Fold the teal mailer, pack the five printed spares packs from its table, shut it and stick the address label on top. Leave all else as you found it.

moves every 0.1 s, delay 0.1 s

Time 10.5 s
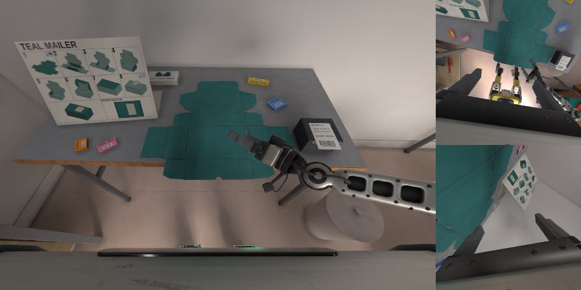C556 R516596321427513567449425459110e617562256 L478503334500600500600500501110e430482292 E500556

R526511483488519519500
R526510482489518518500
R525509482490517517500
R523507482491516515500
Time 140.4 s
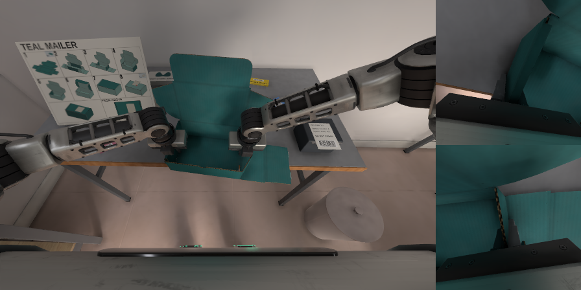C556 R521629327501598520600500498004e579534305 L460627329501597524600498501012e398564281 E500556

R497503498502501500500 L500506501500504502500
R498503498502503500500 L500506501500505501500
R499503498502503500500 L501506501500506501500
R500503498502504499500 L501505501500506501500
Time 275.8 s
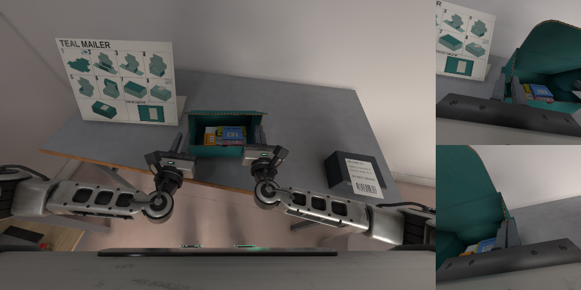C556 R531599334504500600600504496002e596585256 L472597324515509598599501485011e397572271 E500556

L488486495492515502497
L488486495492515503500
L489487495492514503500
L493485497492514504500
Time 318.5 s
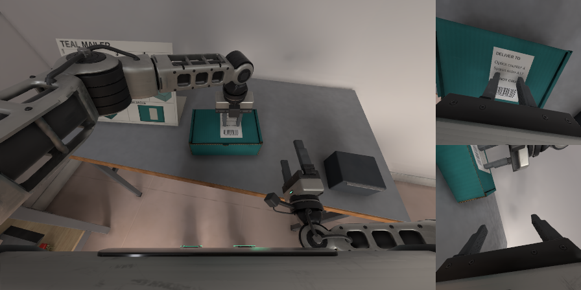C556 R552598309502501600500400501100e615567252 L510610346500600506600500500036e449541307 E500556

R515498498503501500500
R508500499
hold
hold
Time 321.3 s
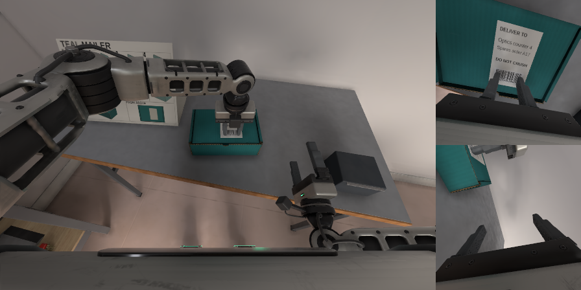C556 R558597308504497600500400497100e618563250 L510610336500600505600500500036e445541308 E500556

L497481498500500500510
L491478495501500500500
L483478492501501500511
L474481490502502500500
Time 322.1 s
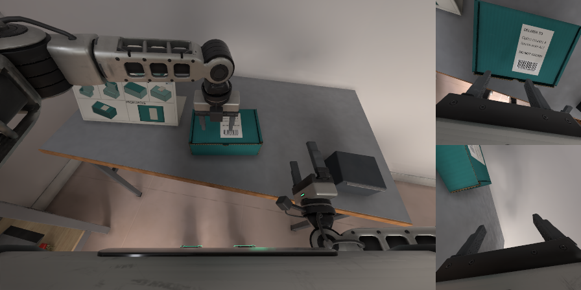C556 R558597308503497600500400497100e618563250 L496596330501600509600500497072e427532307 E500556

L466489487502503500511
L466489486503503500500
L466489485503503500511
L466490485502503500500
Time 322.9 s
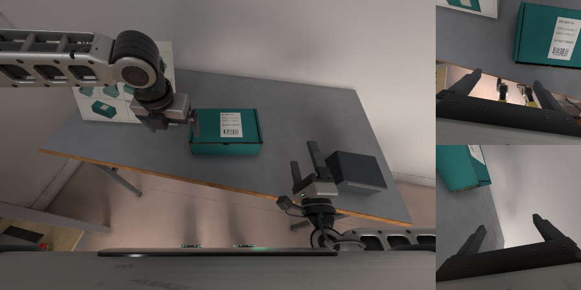C556 R558596308503498600500400498100e619562250 L468586318502598517599500488110e397525293 E500556

hold
L500500500
hold
hold
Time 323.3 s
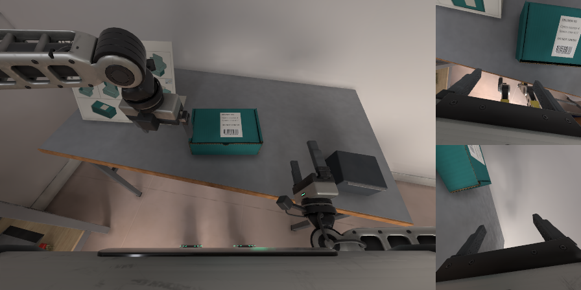C556 R558596308504497600500400497100e619562250 L465585317503598517599500487110e394525290 E500556

hold
hold
hold
hold
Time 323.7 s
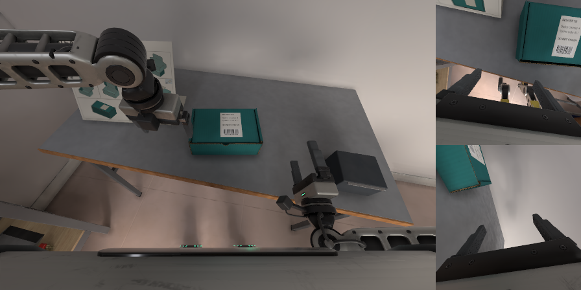C556 R558596308504497600500400497100e619562250 L465585317502599517599500487110e394525290 E500556

hold
hold
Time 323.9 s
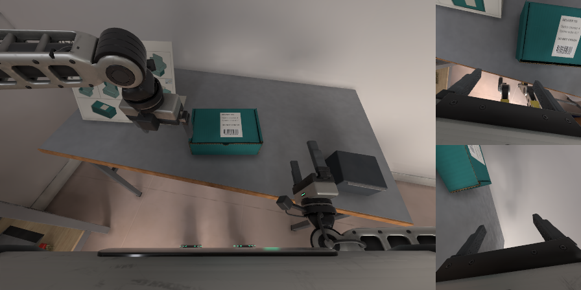C556 R558596308504497600500400497100e619562250 L465585317502599517599500487110e394525290 E500556

hold
hold
hold
hold
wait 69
done
